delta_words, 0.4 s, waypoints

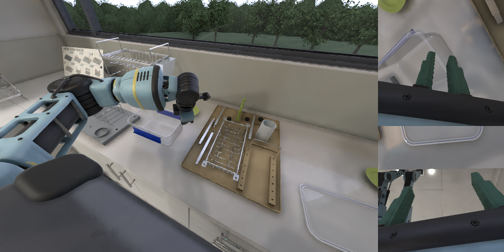R 455 242 -25, 0 100 0, 97 0 -26, 90. L -25 367 435, -10 91 39, 20 40 -89, 20. Base. Head 26 43. Camera 1349, 0 68 73, 100 0 0

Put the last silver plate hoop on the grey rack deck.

R up 1 tipaway 0 L right 141 up 1 near 49 tipaway 1 cw 17 B500500500
